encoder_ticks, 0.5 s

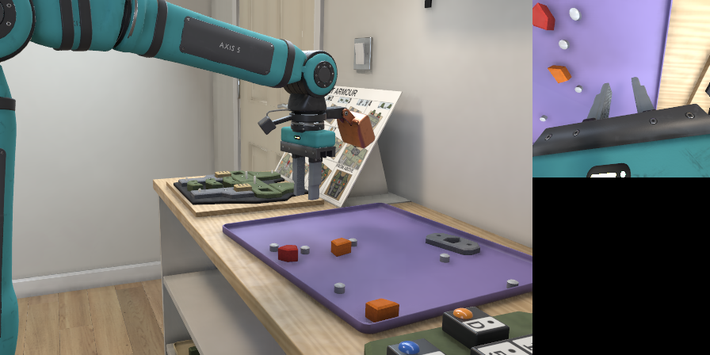R joints -27 1 102 0 77 0, 595 277 87, 0 1 -100, -45 89 1, 34. Base. Camera 372 -739 333, 14 97 -21, 99 -14 0
1738,2058,3211,2053,2920,2052,34,0,0,2048

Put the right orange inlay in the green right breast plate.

1874,2055,3246,2048,2891,1891,34,0,0,2048
